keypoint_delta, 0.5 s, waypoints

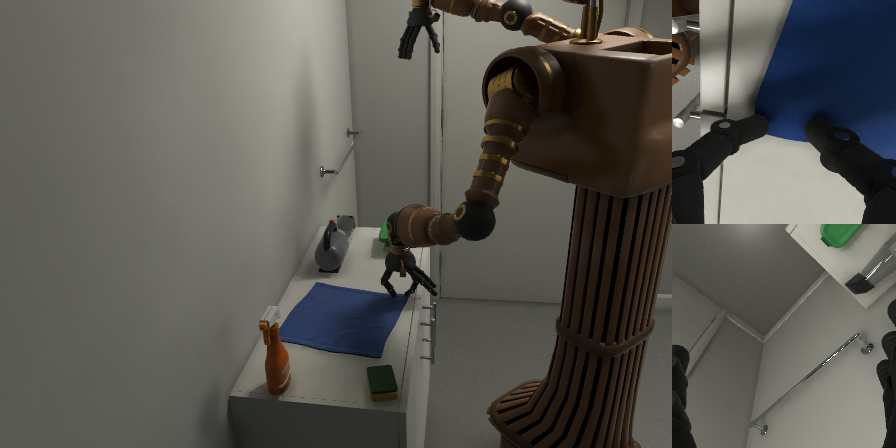R 280 282 2032, 0 100 0, -84 0 -55, 126, tips 0 -75 145, 23 74 147, 0 74 147, -23 74 147. L 140 925 1492, 0 100 0, -100 0 9, 23, tips 0 23 144, 23 -101 130, 0 -18 144, -23 -101 130. Camera 946, -3 41 91, 100 7 0

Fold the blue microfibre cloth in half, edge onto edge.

R500500500 L488501501511500499489500500t500492502i500498499m500505503r500498499
